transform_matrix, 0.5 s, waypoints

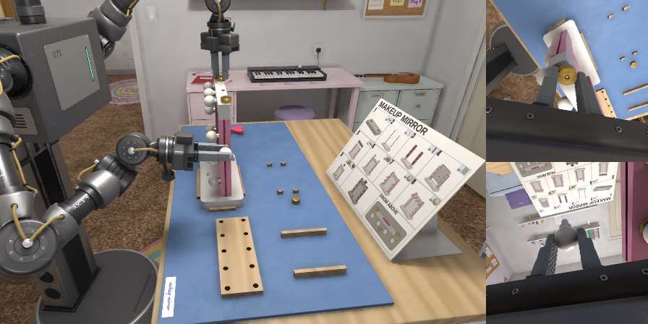R 563 -187 1023, 97 22 -11, -22 98 0, 29. L 512 117 1135, 0 -1 -100, 87 -49 0, 25. Base. Camera 672 -888 1386, -8 87 -48, 100 9 0
right matrix: -0.112 -0.221 0.969 0.563 -0.024 0.975 0.219 -0.187 -0.993 0.001 -0.114 1.023; gripper: 0.029
left matrix: 0.487 0.873 0.001 0.512 0.873 -0.487 -0.007 0.117 -0.006 0.004 -1.000 1.135; gripper: 0.025
base: 0.000 0.000 0.000

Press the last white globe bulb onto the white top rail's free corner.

right matrix: 0.419 -0.207 0.884 0.496 0.088 0.978 0.187 -0.126 -0.904 -0.001 0.428 1.079; gripper: 0.000
left matrix: 0.487 0.873 0.002 0.513 0.873 -0.487 -0.006 0.117 -0.005 0.005 -1.000 1.134; gripper: 0.000
